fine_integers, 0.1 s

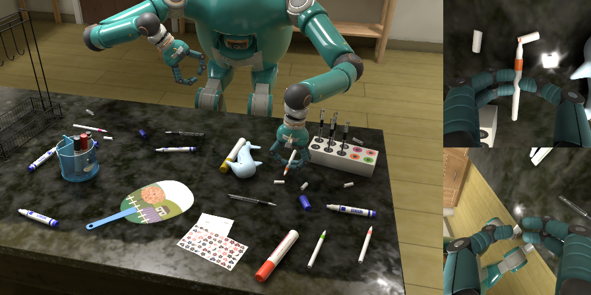R 461 -67 633, -14 63 -77, 63 -54 -56, 11, tips 0 -14 127, 12 15 129, -12 15 129. L 677 261 478, 1 -1 -100, -14 -99 1, 3, tips 0 10 128, 12 -10 130, -12 -10 129. Base. Camera 1755 290 1277, -81 -17 -57, -21 98 0
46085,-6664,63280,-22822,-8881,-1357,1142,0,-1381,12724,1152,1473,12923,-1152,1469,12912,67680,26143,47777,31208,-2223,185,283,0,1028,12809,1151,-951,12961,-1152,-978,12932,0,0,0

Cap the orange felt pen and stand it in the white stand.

46664,-10293,62227,-21198,-14195,-2869,1824,0,-1816,12924,1151,1745,13070,-1151,1741,13058,66576,24205,50380,30317,-5523,644,0,0,-337,11953,1151,222,12298,-1151,175,12274,-1,2,0
